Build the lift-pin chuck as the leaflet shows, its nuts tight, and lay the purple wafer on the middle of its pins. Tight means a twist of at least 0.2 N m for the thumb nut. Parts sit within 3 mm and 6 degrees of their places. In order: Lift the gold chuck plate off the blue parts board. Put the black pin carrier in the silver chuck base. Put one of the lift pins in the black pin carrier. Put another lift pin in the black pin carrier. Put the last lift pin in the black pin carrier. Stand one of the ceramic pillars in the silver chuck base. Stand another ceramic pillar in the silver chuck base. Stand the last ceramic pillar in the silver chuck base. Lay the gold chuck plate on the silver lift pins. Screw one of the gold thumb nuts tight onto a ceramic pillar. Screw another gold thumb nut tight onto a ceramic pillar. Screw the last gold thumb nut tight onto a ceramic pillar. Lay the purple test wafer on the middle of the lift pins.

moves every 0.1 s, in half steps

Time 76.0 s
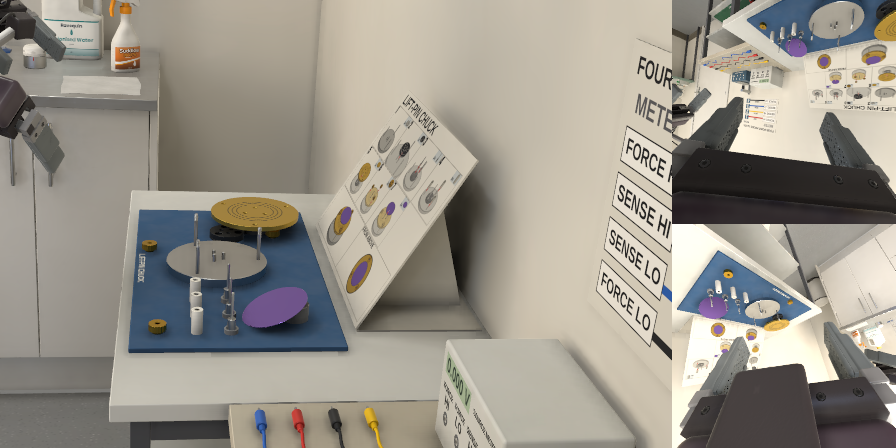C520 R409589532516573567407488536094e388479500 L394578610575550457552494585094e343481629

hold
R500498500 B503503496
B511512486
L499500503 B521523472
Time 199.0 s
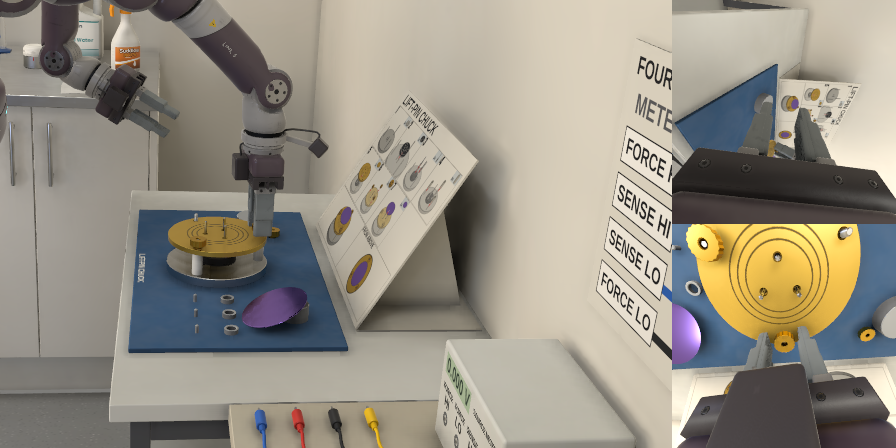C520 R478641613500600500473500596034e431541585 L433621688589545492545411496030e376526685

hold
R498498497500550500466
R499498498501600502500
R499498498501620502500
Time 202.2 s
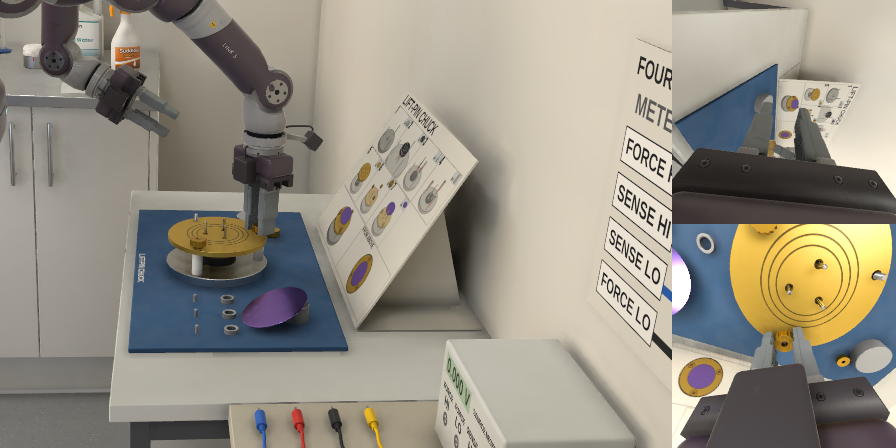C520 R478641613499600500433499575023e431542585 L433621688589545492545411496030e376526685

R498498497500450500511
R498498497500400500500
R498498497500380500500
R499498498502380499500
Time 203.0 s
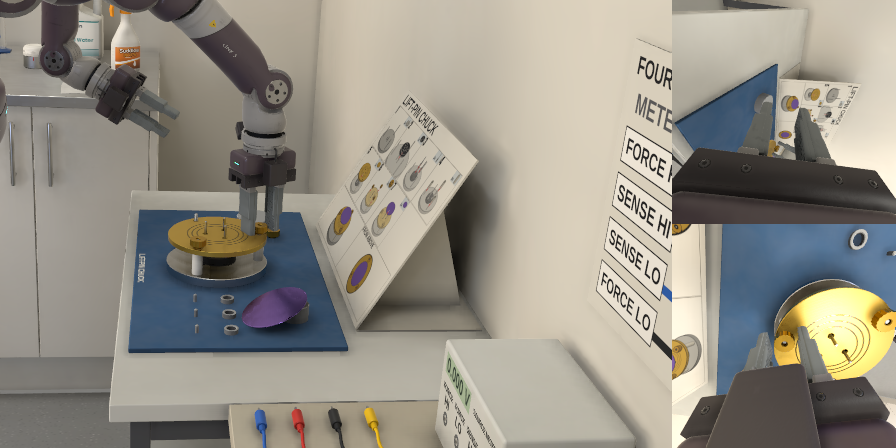C520 R478641612500600500426500432034e431541585 L433621688589545492545411496030e376526685

R496498498500378500500
R497500499500378500500
R499500498500380500500
R498498497500380500500
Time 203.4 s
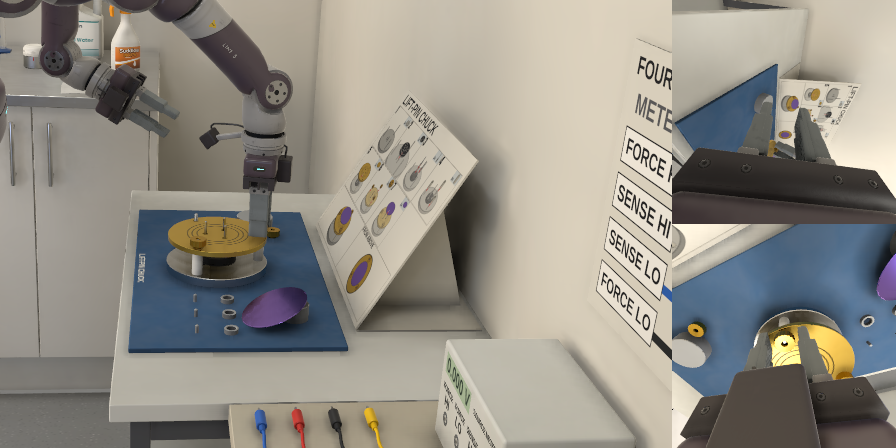C520 R478641613499600500496500400034e431541585 L433621688589545492545411496030e376526685

R498498497500378500500
R499498498499378498500
R499498498499380498500
R499498498500380500500
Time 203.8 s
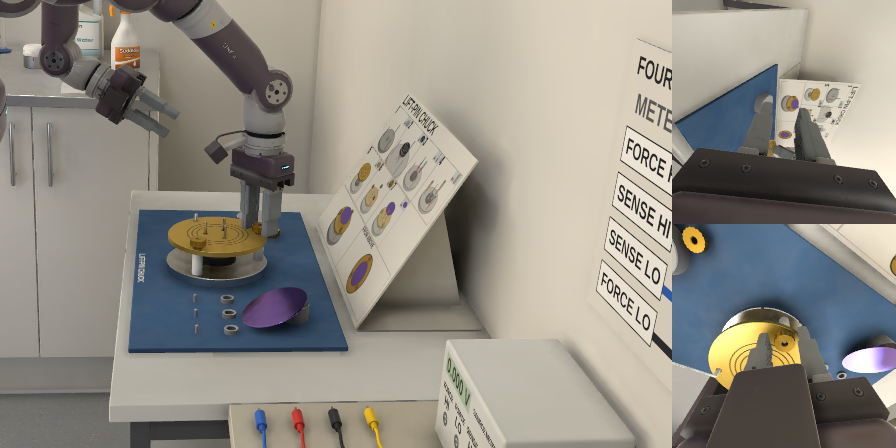C520 R478641613499600500575500434034e431541585 L433621688589545492545411496030e376526685

R498498497500380500500
R498498497502380499500
R499498498501378497500
R499498498499378498500
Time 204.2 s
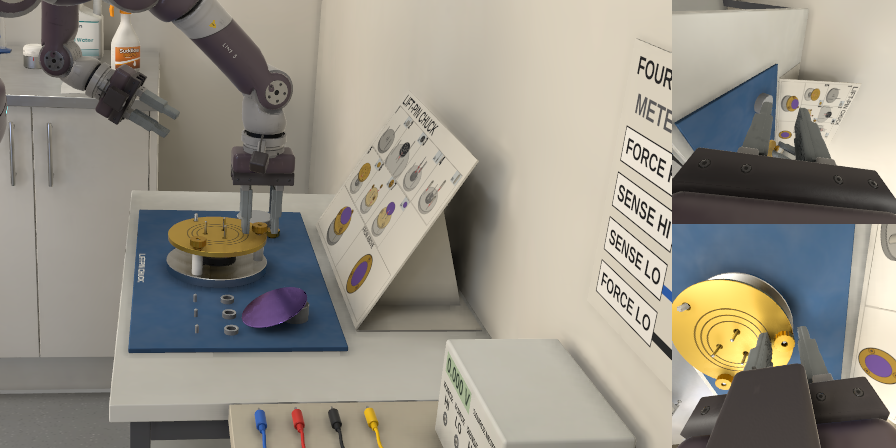C520 R478641613500600500596500529034e431541585 L433621688589545492545411496030e376526685

R498498497499378498500
R498498497500380500500
R499498498500380500500
R499498498502380499500
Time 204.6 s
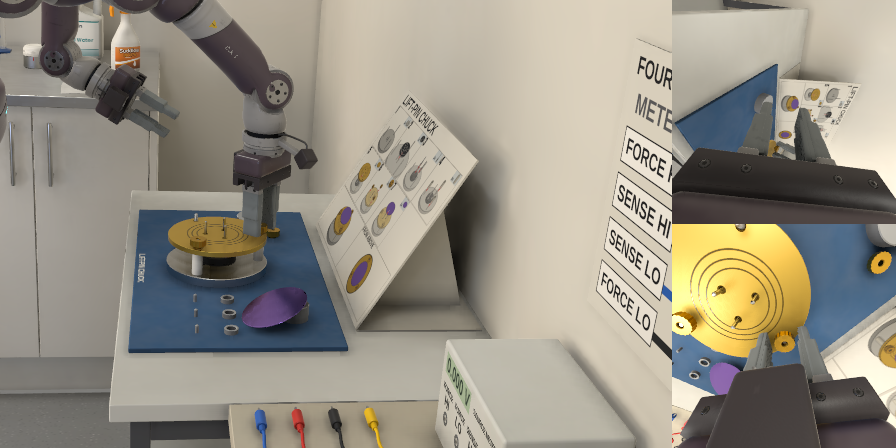C520 R478641613499600500538500593034e431542585 L433621688589545492545411496030e376526685

R499498498501378497500
R498498497499386498500
R498498497500428500500
hold
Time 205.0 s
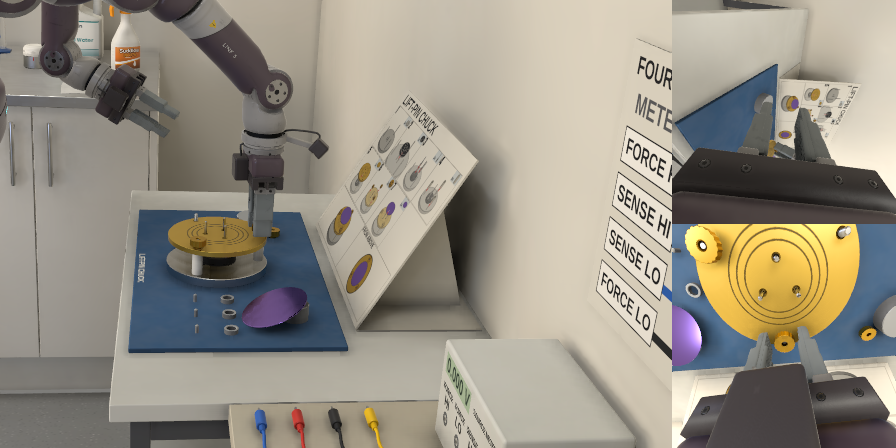C520 R478641612499600500473500596034e431542585 L433621688589545492545411496030e376526685

hold
hold
R499498498500550500466
R499498498500600500500
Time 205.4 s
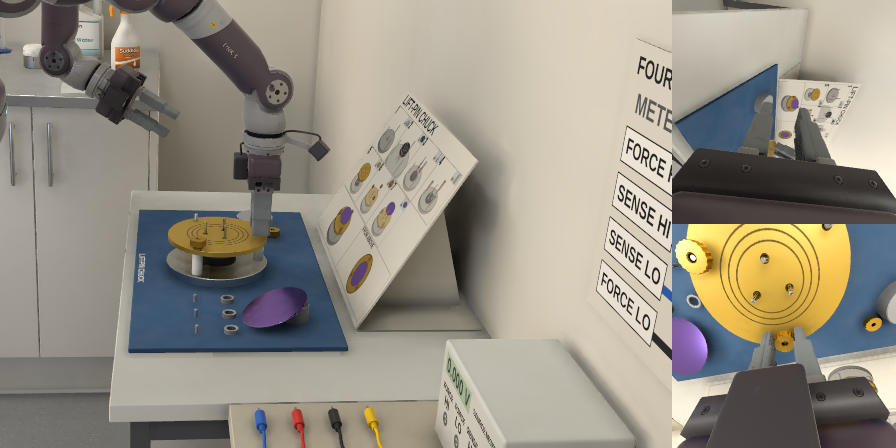C520 R478641613499600500497500600024e431542585 L433621688589545492545411496030e376526685

R499498498500620500500
R498498497500620500500
R498498497500622500500
R498498497501622502500
